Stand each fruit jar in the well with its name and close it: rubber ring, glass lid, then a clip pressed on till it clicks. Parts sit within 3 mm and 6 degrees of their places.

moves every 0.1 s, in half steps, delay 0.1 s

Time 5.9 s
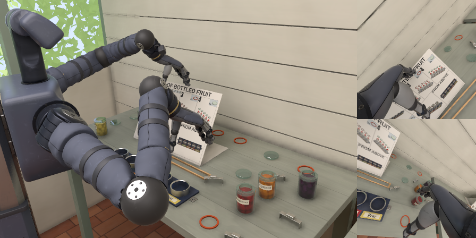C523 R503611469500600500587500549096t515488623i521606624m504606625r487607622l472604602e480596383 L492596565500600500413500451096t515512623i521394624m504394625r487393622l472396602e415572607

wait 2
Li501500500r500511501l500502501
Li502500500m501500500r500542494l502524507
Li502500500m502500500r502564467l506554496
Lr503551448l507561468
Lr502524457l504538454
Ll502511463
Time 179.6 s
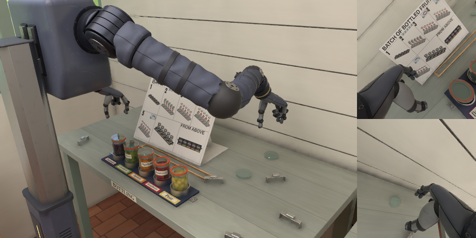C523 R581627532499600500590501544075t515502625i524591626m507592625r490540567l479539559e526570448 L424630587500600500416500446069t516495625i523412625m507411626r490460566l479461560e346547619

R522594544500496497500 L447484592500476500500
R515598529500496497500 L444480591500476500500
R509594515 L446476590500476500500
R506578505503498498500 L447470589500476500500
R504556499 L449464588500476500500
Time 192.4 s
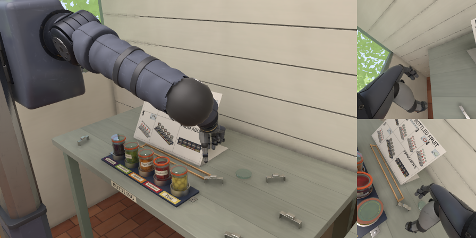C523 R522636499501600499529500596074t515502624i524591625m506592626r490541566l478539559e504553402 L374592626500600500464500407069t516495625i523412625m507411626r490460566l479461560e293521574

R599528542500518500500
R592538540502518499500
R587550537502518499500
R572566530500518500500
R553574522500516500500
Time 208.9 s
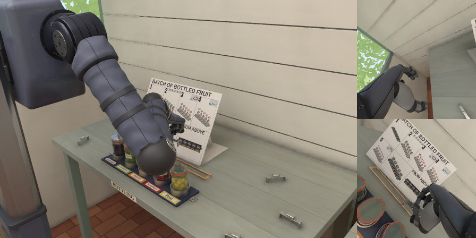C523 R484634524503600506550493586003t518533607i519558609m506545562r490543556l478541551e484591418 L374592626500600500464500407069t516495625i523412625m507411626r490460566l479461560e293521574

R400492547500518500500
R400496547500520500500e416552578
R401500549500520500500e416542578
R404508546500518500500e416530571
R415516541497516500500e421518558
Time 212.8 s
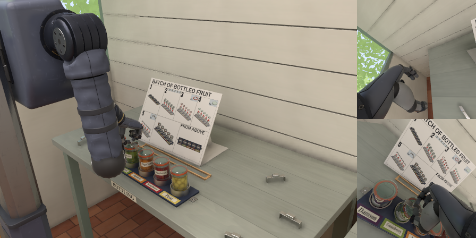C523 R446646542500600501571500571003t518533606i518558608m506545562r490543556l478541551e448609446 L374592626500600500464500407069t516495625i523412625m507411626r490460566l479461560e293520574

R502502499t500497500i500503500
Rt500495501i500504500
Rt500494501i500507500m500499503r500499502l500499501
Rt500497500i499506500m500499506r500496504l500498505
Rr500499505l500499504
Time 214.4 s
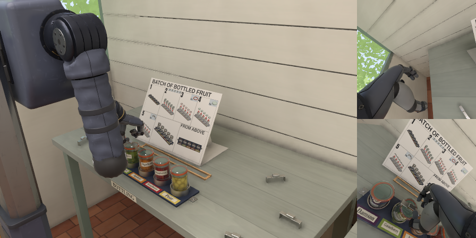C523 R448641541500600501571499571015t517526606i517568607m506543574r490540566l479539560e449609446 L374592626500600500464500407069t516495625i523412625m507411626r490460566l479461560e293520574

R592478452502496499500
R601492447
R602498449500496500500e569470436
R600500450500496500500e572464436
R600500450502498499500e565458434
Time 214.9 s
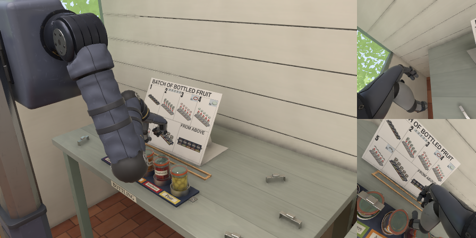C523 R474637529501600501568499573015t517526607i517568607m506543574r490540566l479539560e465604432 L374592626500600500464500407069t516495625i523412625m507411626r490460566l479461560e293520574

R599500448502498499500
R598500444502496499500
R596500438502496499500
R591500432502496499500
R586500428
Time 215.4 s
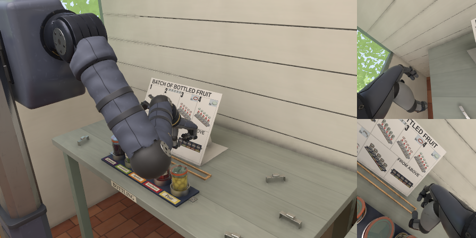C523 R500637514502600503566497575015t517526607i517568607m506543574r490540566l479539560e481591415 L374592626500600500464500407069t516495625i523412625m507411626r490460566l479461560e293521574

R581500422500498497500
R573500415500496497500e534408433
R565500407500496500500
R555500401500496500500
R541502403502498499500
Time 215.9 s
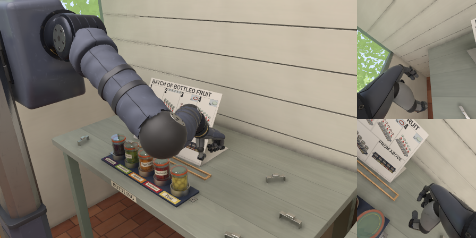C523 R521637491502600503563496577015t517526607i517568607m506543574r490540566l479539560e490568397 L374592626500600500464500407069t516495625i523412625m507411626r490460566l479461560e293521574

R529500410502498499500
R519500417e518402478
R513502432500498500500
R507504444
R506504449500498500500e487472483
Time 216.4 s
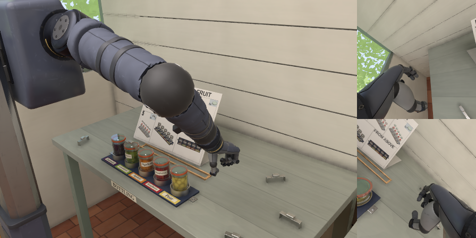C523 R527637470503600504561495579015t517526607i517568607m506543574r490540566l479539560e495542388 L374592626500600500464500407069t516495625i523412625m507411626r490460566l479461560e293520574

R505504448e476486478
R507506447500498500500e468496475
R506508449e467504477
R506508452e460510475
R506508452499498498500e452520474
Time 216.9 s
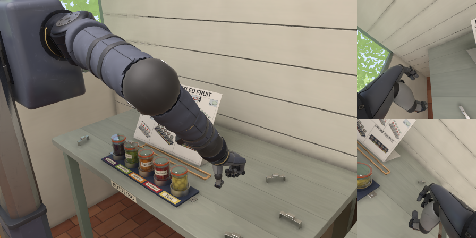C523 R529639456503600505560494580015t517526607i517568607m506543574r490540566l479539560e488538382 L374592626500600500464500407069t516495625i523412625m507411626r490460566l479461560e293521574

R507510454e450522475
R507514454500498500500e465516484
R506518455e477510490
R506522455500498500500e478512492
R507522454e464526490
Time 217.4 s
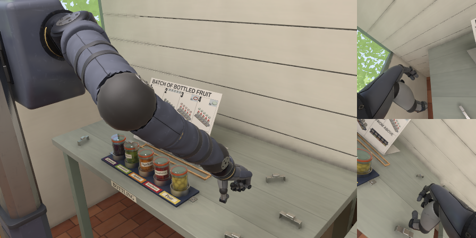C523 R531643444503600505559494580015t517526607i517568607m506543574r490540566l479539560e479542377 L374592626500600500464500407069t516495625i523412625m507411626r490460566l479461560e293521574

R508528451499498498500
R508550448500496497500
R505568451502496499500
R502566470
R501550489500498500500
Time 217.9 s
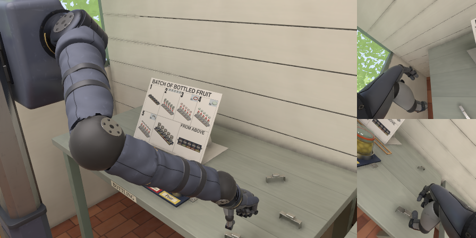C523 R533655431504600506557493582015t517526607i517568607m506543574r490540566l479539560e464560377 L374592626500600500464500407069t516495625i523412625m507411626r490460566l479461560e293521574

R502524499
R500506500
hold
hold
hold
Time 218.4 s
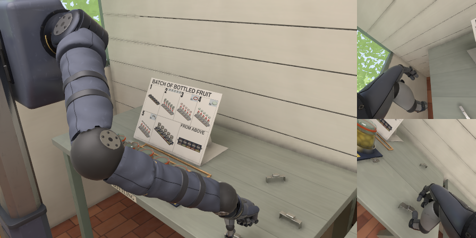C523 R533660431504600506557493582015t517526607i517568607m506543574r490540566l479539560e462567380 L374592626500600500464500407069t516495625i523412625m507411626r490460566l479461560e293520574

R503516498500496500500
R503530498502492499500
R502534499
R500528500
R498516501
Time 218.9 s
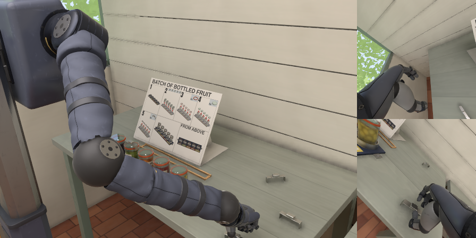C523 R534666430504600507554492584015t517526607i517568607m506543574r490540566l479539560e461573384 L375592626500600500464500407069t516495625i523412625m507411626r490460566l479461560e293520574

hold
hold
Rt500504500i500496500
Rt500505500i500495500
hold
Ri500495500
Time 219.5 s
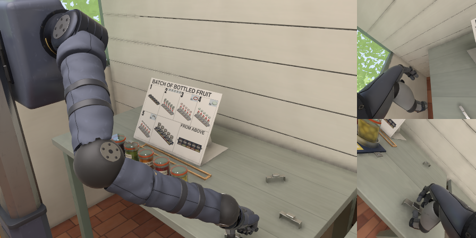C523 R534667430504600506554492584011t517528607i517566608m506543574r490540566l479539560e461575385 L374592626500600500464500407069t516495625i523412625m507411626r490460566l479461560e293520574

Ri500495500
Rt500501500
Rt501503500i501495500
Rt501504500i501495500
Rt500504500i500495500
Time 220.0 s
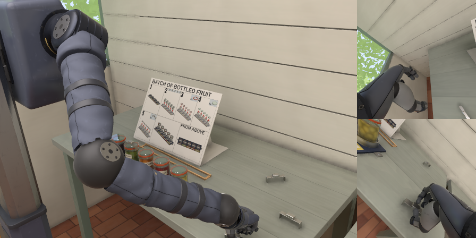C523 R534667430504600506554492584005t517532607i518560608m506543574r490540566l479539560e461575385 L374592626500600500464500407069t516495625i523412625m507411626r490460566l479461560e293520574

Rt500502498i500497498
Rt501509495i502492494m500500497r500500498l500501498
Rt502515491i503486490r500500497l501500497
Rt502516491m500500497l501500497
Rt502517490i503484490m500500497r500500497l501500497
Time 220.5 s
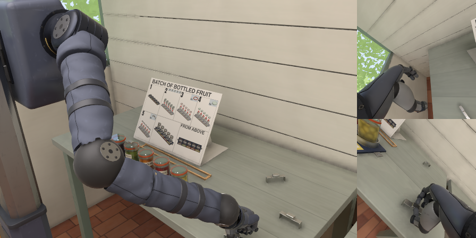C523 R534667430504600506554492584002t518533606i519558608m506543572r490540564l479539558e461575385 L374592626500600500464500407069t516495625i523412625m507411626r490460566l479461560e293520574

Rm500500497r500500497
Rm500500497l500500498
Rm500500497r500500497l500500498
R500496500
R500474500m500500497r500501497l500501498
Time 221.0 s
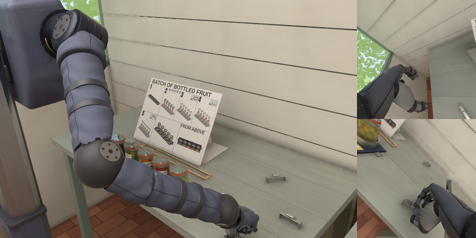C523 R534667430504600506554492584002t518533607i518558608m506543567r490540560l479539554e461575385 L374592626500600500464500407069t516495625i523412625m507411626r490460566l479461560e293520574

R498448504499502498500
R489424516497504500500e514420456
R478414530500506500500m500501498r499501499l500501499e526398455
R467426546501506502500e527406466
R461442558501506502500e511442481
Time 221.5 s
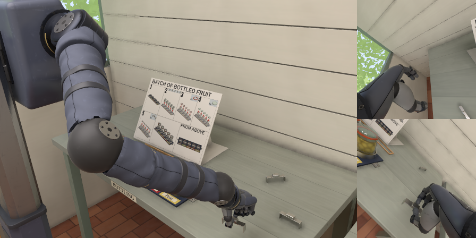C523 R531652433505600505556493582002t518533607i518558608m506544564r490541557l479540552e463559376 L374592626500600500464500407069t516495625i523412625m507411626r490460566l479461560e293520574

R457450566m500501499r500501499l500501499e463504491
R451458571501504502500e422560504
R448464573500508500500
R446470580500508500500
R442476585500506500500
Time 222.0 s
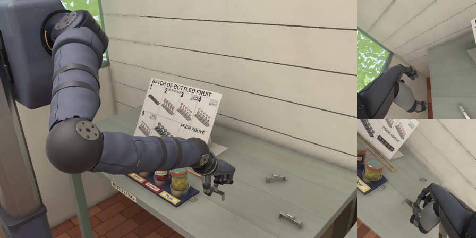C523 R519639451504600506560493580003t518533607i518558608m506545562r490542556l478542551e452562376 L374592626500600500464500407069t516495625i523412625m507411626r490460566l479461560e293520574

R442482588500506500500
R442486588500506500500
R442488588500506500500
R440492589500506500500
R439494588500506500500e463562569
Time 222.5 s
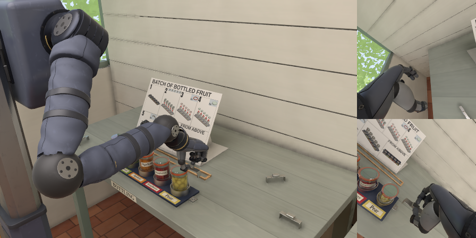C523 R503634474505600505565493576003t518533607i518558608m506545562r490542556l478542551e438583389 L375592626500600500464500407069t516495625i523412625m507411626r490460566l479461560e293520574

R439496588500506500500
R440498589500506500500
R442502588501506502500e472542572
R445510583500504500500e505528549
R454520568500504500500e517520532
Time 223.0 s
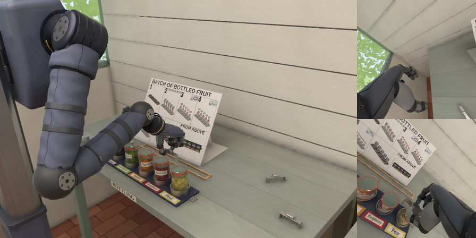C523 R486633498505600505570493571003t518533607i518558608m506545562r490542556l478542551e427598409 L374592626500600500464500407069t516495625i523412625m507411626r490460566l479461560e293521574

R470530543e509512521
R485530519501502502500e506506508
R493518508e507502499
Re504500499
hold
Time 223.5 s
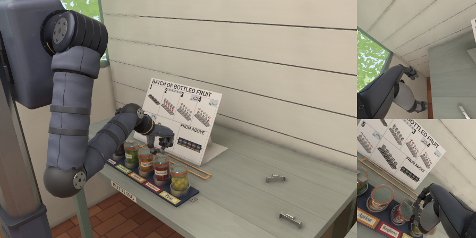C523 R479639509505600505572493570003t518533607i518558608m506545562r490542556l478542551e429601414 L374592626500600500464500407069t516495625i523412625m507411626r490460566l479461560e293521574

hold
R500512500496492505500
R500524503491486512500
R501528502495490509500
R500526500498496504500
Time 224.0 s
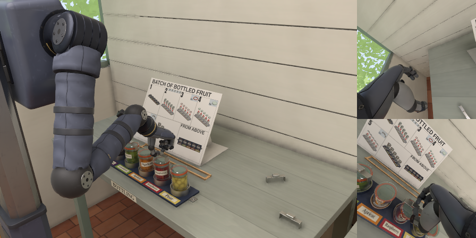C523 R478643509500600502567499574003t518533607i518558608m506545562r490542556l478542551e434601415 L374592626500600500464500407069t516495625i523412625m507411626r490460566l479461560e293521574

R499522498
R499514498
R499512498
R499518498
R499520498t500517490r500501500
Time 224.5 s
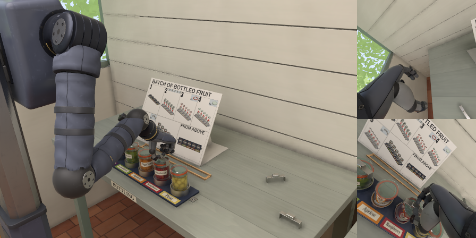C523 R478646509500600502567499575003t518533606i518558608m506545562r490542556l478542551e435601415 L374592626500600500464500407069t516495625i523412625m507411626r490460566l479461560e293520574

R499524498
R500526500
R500526500
Rt501517491
hold
hold
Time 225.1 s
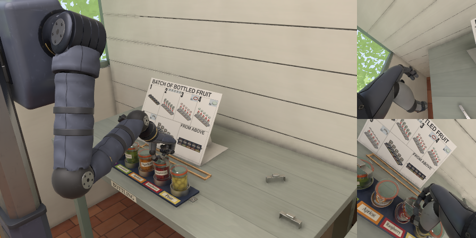C523 R478647509500600502567498574003t518534605i518559607m506545562r490543556l478542551e435601415 L374592626501600500464500407069t516495625i523412625m507411626r490460566l479461560e293521574

R499516498
R499506498
R500502500
R500500500
hold
hold
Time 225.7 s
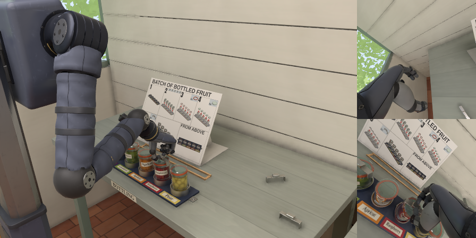C523 R478646509499600501567500575003t518533606i518558608m506545562r490543556l478542551e435602415 L374592626500600500464500407069t516495625i523412625m507411626r490460566l479461560e293521574

hold
Rt501513493i503487493
Rt500505498i501495498
Rt500499500i500501500
Rt500497500i500502500
Rt500496502i499504500
Rt500495501i499504500
Rt500497500i499506500m500499505r500498503l500498504
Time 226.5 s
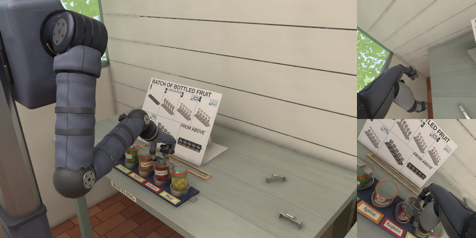C523 R478647509499600501567500575008t518530607i518561608m506545562r490543556l478542551e435602415 L374592626500600500464500407069t516495625i523412625m507411626r490460566l479461560e293521574

R500498500m500498507r500499503l500499503
Rm500499508r500498506l501498506
Rm500500506l501500503
Rm500500505l500500503
Rr500500502l500500502
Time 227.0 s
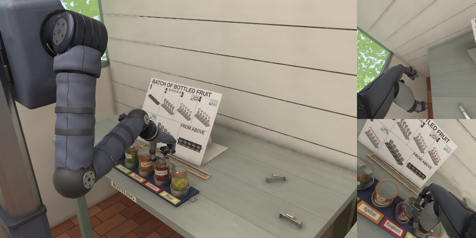C523 R478646509499600501567500575012t518528607i517566608m506544572r490541562l479540556e435602415 L374592626500600500464500407069t516495625i523412625m507411626r490460566l479461560e293521574

Rr500500502
Rr500500502
Rr500500502l500500501
R502496499t499498500i500502500
R506476495
R517454489
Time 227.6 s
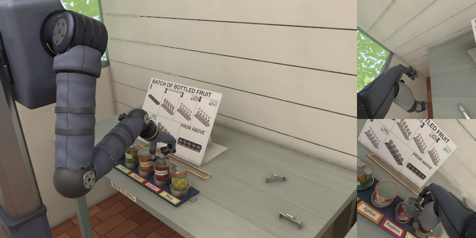C523 R478645509499600501567500575013t517527607i517567608m506543574r490541565l478540559e435602415 L374592626500600500464500407069t516495625i523412625m507411626r490460566l479461560e293521574

R547456469502502499500l501499501
R576470451502504499500
R591486442
R596494441502502499500
R595500439500504497500
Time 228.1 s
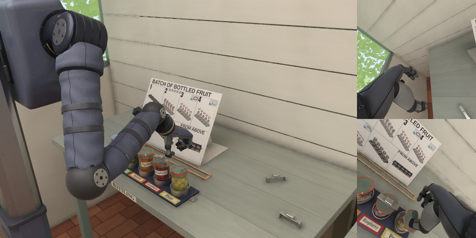C523 R495637498500600502568499573015t517526607i517568608m506543574r490541566l479539560e445598407 L374592626500600500464500407069t516495625i523412625m507411626r490460566l479461560e293521574

R593500440
R593500440502504499500
R595500439
R593500438500504497500
R595500439
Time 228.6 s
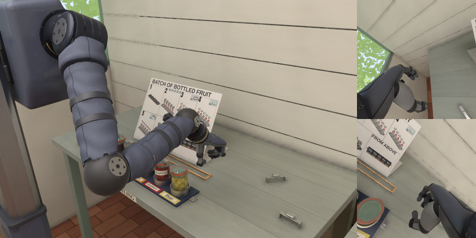C523 R521637482501600503570497571015t517526607i517568608m506543574r490541566l479539560e460588397 L374592626500600500464500407069t516495625i523412625m507411626r490460566l479461560e293521574

R593502440500502497500
R593502440502504499500
R593506440502504499500
R593512440500502497500
R593518440500502497500
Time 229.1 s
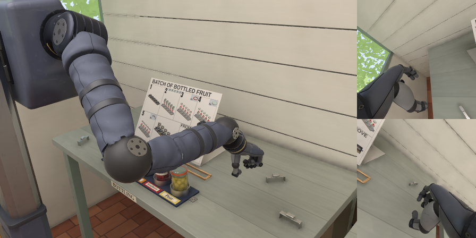C523 R547638467502600504572496569015t517526607i517568608m506543574r490541566l479539560e473577392 L374592626500600500464500407069t516495625i523412625m507411626r490460566l479461560e293521574

R591524442500504497500
R588532444500504497500
R582544446500504497500
R570558453
R553570464500502497500
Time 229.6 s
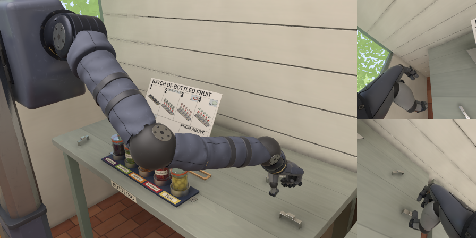C523 R571647452504600504574494567015t517526607i517568608m506543574r490541566l479539560e485574397 L374592626500600500464500407069t516495625i523412625m507411626r490460566l479461560e293521574

R531566481500502497500
R512552493
R502528499
hold
R497502500
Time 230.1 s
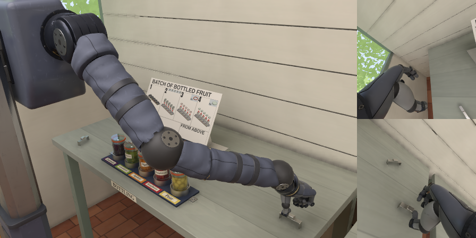C523 R577660448505600505575493566015t517526607i517568608m506543574r490541566l479539560e488582409 L375592626500600500464500407069t516495625i523412625m507411626r490460566l479461560e293521574

hold
R500504500
R500516500
R500528503
R500532503
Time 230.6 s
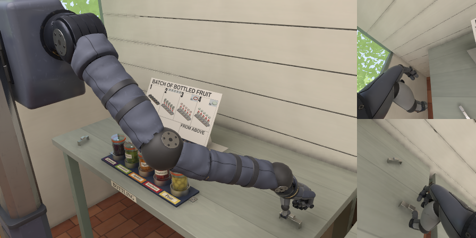C523 R577662448505600505574493566015t517526607i517568608m506543574r490541566l479539560e488583410 L374592626500600500464500407069t516495625i523412625m507411626r490460566l479461560e293521574

R498530501
R500518500
hold
hold
Rt500504500i500495500
Rt501505500
